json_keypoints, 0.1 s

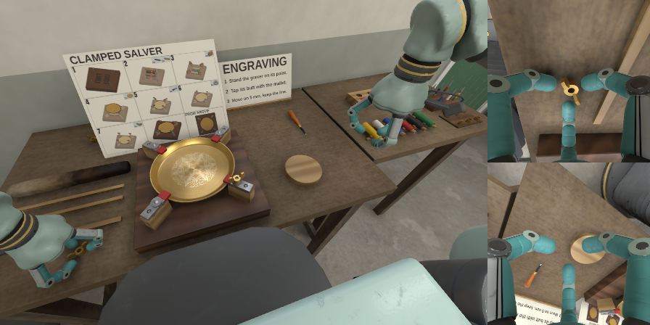R 350 -420 964, 0 0 -100, -6 100 0, 36, tips 0 -26 132, 23 13 133, -22 13 132. L 346 287 807, 8 -5 -100, 80 60 4, 34, tips 0 25 133, 22 -13 133, -22 -12 133. Base. Head -17 49. Camera 98 -24 1283, 63 -20 -75, -30 -95 0
{"right": {"points": [350.2, -420.7, 1083.7, 352.0, -448.1, 963.6, 348.7, -392.4, 963.8], "thumb": [0.0, -25.7, 132.4], "index": [22.6, 13.1, 132.9], "middle": [-22.3, 12.9, 132.3]}, "left": {"points": [335.7, 292.5, 926.2, 367.2, 303.2, 807.8, 323.9, 270.4, 805.8], "thumb": [0.0, 25.4, 133.0], "index": [21.8, -12.5, 132.5], "middle": [-21.8, -12.4, 132.8]}, "base": [0.0, 0.0, 0.000], "head": [-0.302, 0.851]}

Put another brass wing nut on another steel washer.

{"right": {"points": [350.4, -421.0, 1083.6, 352.1, -448.4, 963.4, 348.8, -392.4, 963.7], "index": [22.5, 13.1, 132.9], "middle": [-22.4, 12.9, 132.2]}, "left": {"points": [345.9, 289.6, 921.6, 369.3, 304.8, 801.8, 325.1, 272.5, 801.5], "thumb": [0.0, 25.3, 133.0], "index": [22.2, -12.7, 132.5], "middle": [-22.0, -12.4, 132.8]}, "base": [0.0, -0.1, 0.000], "head": [-0.300, 0.851]}
